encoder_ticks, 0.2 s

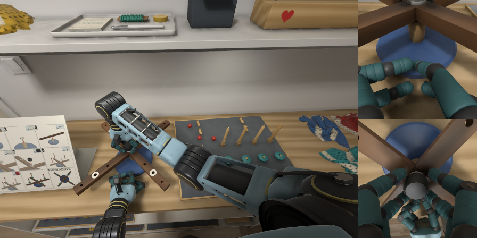R joints 46 -16 -29 64 11 -111 152, 518 15 110, 0 0 -100, -46 -89 0, 29, tips 19 -23 131, 19 23 131, -19 18 130, -19 -17 130. L joints -27 -1 -22 114 -9 -22 88, 443 43 34, 86 -32 -39, -35 -94 0, 0, tips 0 -1 133, 19 -13 105, -19 -13 106, -19 13 105. Torso joints 722. Base. Head -24 46. Camera 123 -33 624, 64 -28 -72, -41 -91 0
2573,1868,1723,2774,2176,787,3780,29,19,-23,131,19,23,131,-19,18,130,-19,-17,130,1742,2038,1796,3342,1942,1797,3054,0,0,-1,133,19,-13,105,-19,-13,106,-19,13,105,722,0,0,2048,1774,2569

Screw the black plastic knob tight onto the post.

2577,1867,1723,2769,2177,789,3777,34,19,-25,131,19,24,130,-19,25,131,-19,-28,131,1744,2037,1797,3337,1942,1792,3053,0,-3,0,131,19,-13,105,-19,-13,106,-19,13,106,722,0,0,2048,1775,2569
